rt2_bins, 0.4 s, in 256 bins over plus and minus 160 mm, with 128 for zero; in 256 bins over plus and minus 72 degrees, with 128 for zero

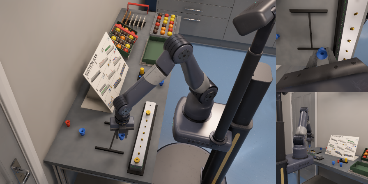R 413 276 104, 1 0 -100, -95 -32 -1, 32. Base. Camera 204 1053 1213, 13 -70 -71, -97 -22 5

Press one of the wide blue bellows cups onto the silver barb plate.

0 70 153 139 127 129 144 199 128 128 128
